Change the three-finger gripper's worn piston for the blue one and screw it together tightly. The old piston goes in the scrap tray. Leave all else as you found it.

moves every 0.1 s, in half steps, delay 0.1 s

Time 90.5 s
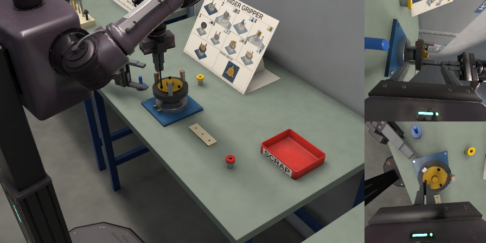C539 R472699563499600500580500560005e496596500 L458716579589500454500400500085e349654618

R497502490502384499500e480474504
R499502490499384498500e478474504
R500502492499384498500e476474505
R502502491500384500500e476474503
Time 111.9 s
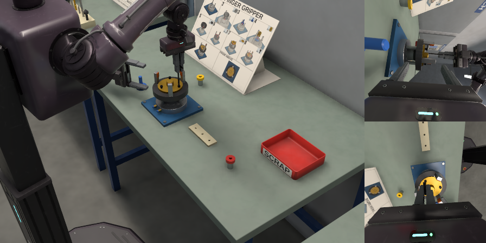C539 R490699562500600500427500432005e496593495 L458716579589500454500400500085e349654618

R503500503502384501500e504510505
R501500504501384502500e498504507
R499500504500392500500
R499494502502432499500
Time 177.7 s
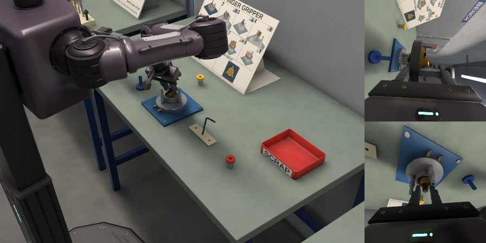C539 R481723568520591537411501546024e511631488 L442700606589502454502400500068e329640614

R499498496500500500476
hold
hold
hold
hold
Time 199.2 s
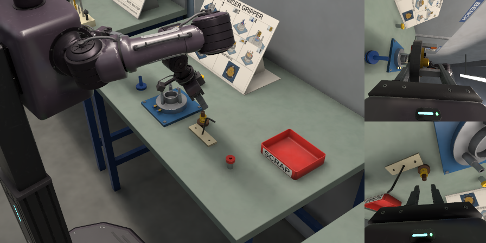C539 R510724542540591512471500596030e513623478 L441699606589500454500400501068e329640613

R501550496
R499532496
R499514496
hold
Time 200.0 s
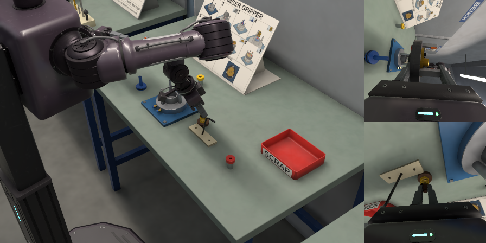C539 R510732542540591512471500596012e513627480 L442699606589500454500400501068e329640613

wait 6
R499488496
R499478496
R499474498e499484502
R499478496e499486502
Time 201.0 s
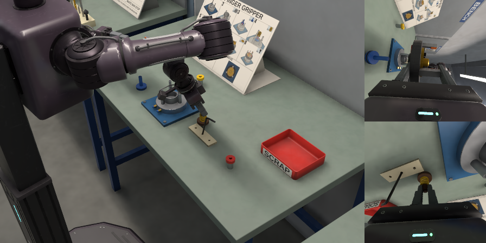C539 R510730542540591512471500596013e513625479 L442699606589500454500400501068e329640613

R499486496e499492502
hold
hold
hold
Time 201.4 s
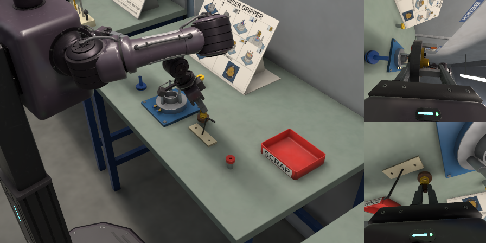C539 R510728542540591512471500596013e513624479 L442699606589500454500400501068e329640613

hold
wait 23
R506468500
R516440499
R535440484
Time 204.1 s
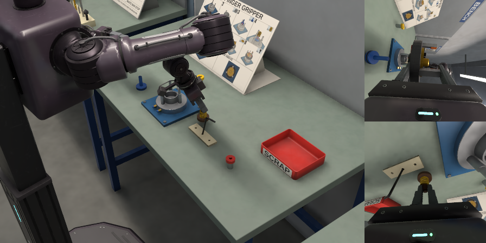C539 R511723543540591512471500596013e513621477 L442699606589500454500400501068e329640613

R556456463500502500500
R580474440
R599490424500504500500e499498402
R607498417502504499500e494514398
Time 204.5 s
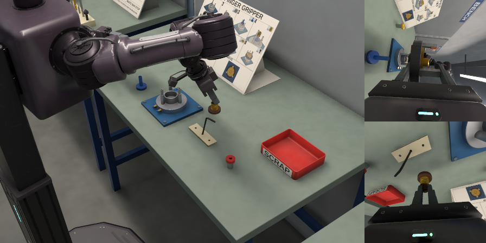C539 R526715534540591511472500596012e514619458 L441699606589500454500400501068e329640613

R607498415e488528401
R605498416499504498500
R605496418
R604496418500504500500
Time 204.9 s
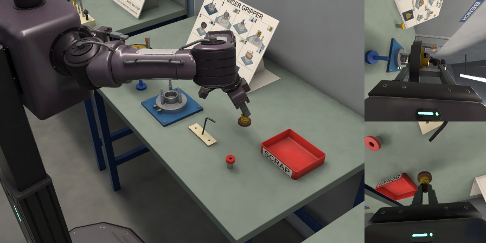C539 R549715516541591510475500597013e510624439 L442699606589500454500400501068e329640613

R604498418
R602498421501502498500
R589498427501502498500
R551504454
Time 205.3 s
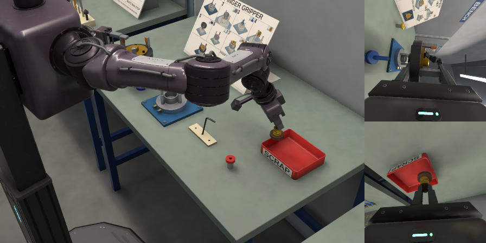C539 R572716499541591510477500597013e507626431 L442699606589500454500400501068e329640614

R514510484499502498500
R498506501
hold
R496498499
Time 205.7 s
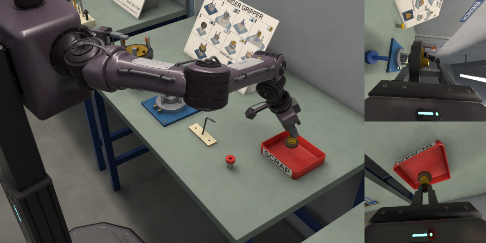C539 R577717495542590509478500598013e507627431 L442699606589500454500400501068e329640614

hold
hold
hold
hold
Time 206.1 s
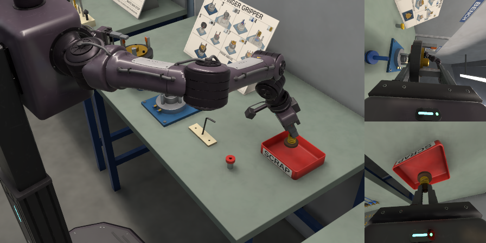C539 R577718495542590509478500598013e507627431 L442699606589500454500400501068e329640614

R496496499
hold
hold
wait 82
R498524499
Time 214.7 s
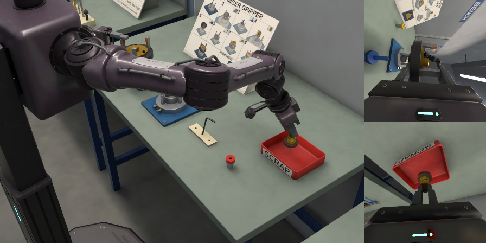C539 R577717495542590509478500598013e507627431 L442699606589500454500400501068e329640614

R498548499
R497556497
R497548497
R497534497
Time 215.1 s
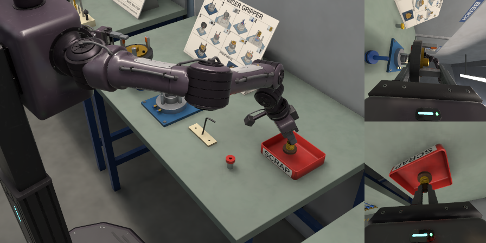C539 R577728495541591509478500598013e509630434 L442699606589500454500400501068e329640614

R499518496500500500528
R498506499
hold
hold
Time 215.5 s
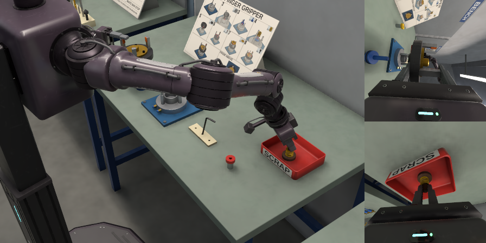C539 R577731495541591509478500598013e509631435 L442699606589500454500400501068e329640614

hold
hold
hold
hold
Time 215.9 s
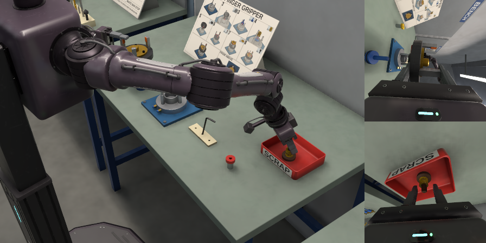C539 R577732495541591509478500598041e509631436 L442699606589500454500400501068e329640614

R497498497
hold
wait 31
R498510494
R500520492
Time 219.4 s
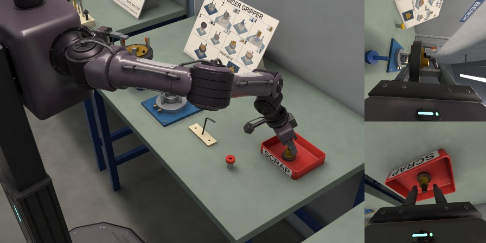C539 R577733495541591509478500598041e509631436 L442699606589500454500400501068e329640614

R498522494e502518508
R499516496
R499508496
R498500499
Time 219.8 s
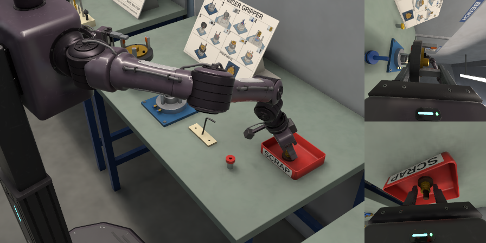C539 R577737494541591509478500598041e510633436 L442699606589500454500400501068e329640613

hold
R498498499502500499460
hold
R499498496500500500500
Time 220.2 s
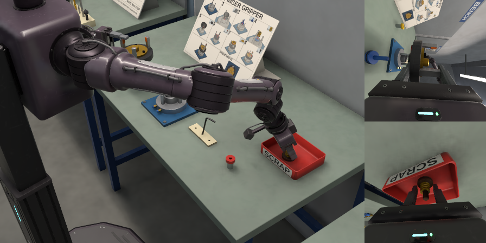C539 R577737495541591510478500598041e510634436 L442699606589500454500400501068e329640613

hold
R498498499
hold
hold
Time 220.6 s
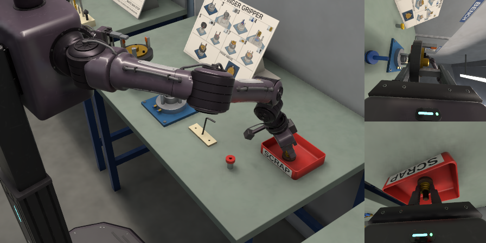C539 R577737494541591509478500598024e510634436 L442699606589500454500400501068e329640613

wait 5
R499494498
R499474498
R498450499
R495440497
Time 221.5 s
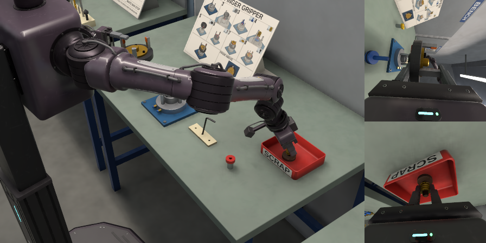C539 R577732495541591509478500597024e509632434 L442699606589500454500400501068e329640613

R497442497
R499454498
R499462498
R498440499
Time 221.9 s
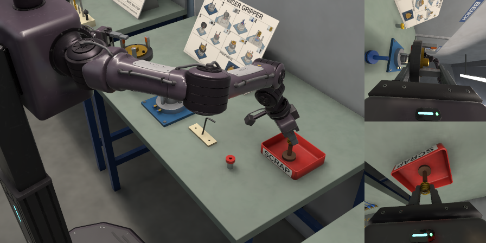C539 R577721494541591509478500597024e507630431 L442699606589500454500400501068e329640613

R498416499
R497438497
hold
hold
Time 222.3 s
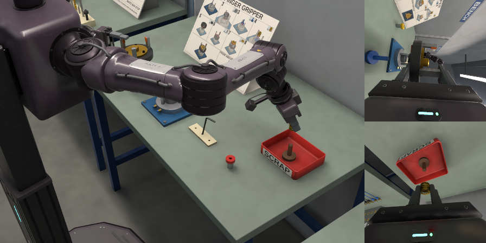C539 R576709494541591509478500598024e506628428 L442699606589500454500400501068e329640613

R499500498
hold
hold
hold
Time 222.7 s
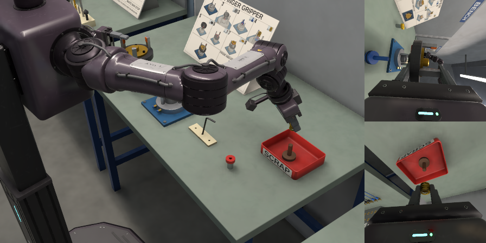C539 R577710494541591509478500598024e506628429 L442699606589500454500400501068e329640613

hold
hold
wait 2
B497505507
B491514523
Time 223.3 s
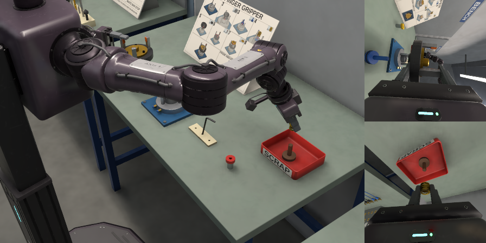C539 R577710495541591509478500597024e506628429 L442699606589500454500400501068e327640613

B483524541
B479531550
B479531549
B484523537
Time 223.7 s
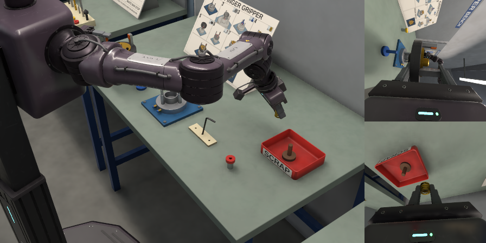C539 R562710521540591514466500594024e499628449 L414699615594500465500400501068e297640606

B492511519
hold
hold
hold
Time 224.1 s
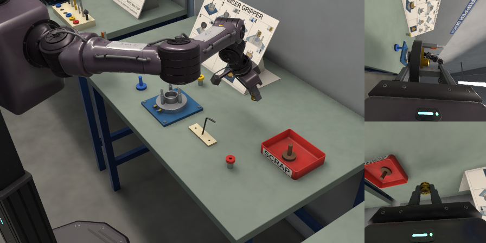C539 R556711530539591516461500592024e497628454 L404699617595500470500400500068e291640605

hold
hold
hold
hold
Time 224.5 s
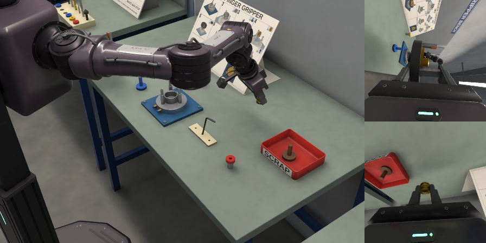C539 R555709531539591516461500592024e498628453 L403699617595500470500400501068e291640604

hold
hold
L501498496500500500500
hold
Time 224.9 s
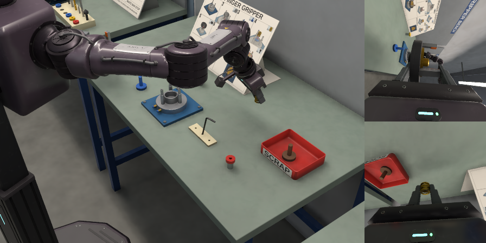C539 R556710531539591516461500592024e498628453 L404699617595500470501400500068e291640604

hold
hold
hold
hold
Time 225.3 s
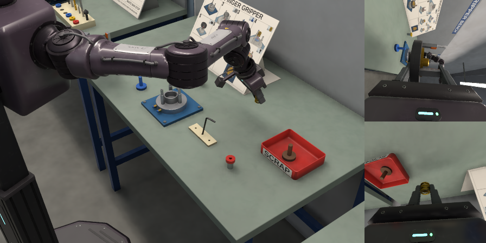C539 R555710531539591516461500592024e497628453 L403700617595502470502400500068e290640604

hold
hold
hold
hold
hold
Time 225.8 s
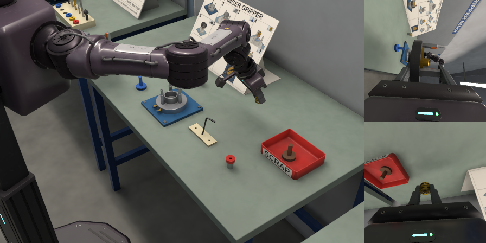C539 R556710531539591516461500592024e498628453 L403700617595502470502400500068e290640604

hold
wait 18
R448498529499486502500 L499490496
R399498560497474503500 L499488496498500492500
R379498572497470503500 L498488499
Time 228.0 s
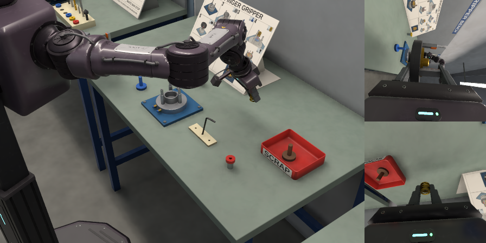C539 R542710539536591520450501587024e498628455 L403699617595501470501400500068e291640604

R380498574497468505500 L496490499498500492500
R380498574499468504500e510484551
R381498571499470502500e511484559
R382498569499468502500e510492564
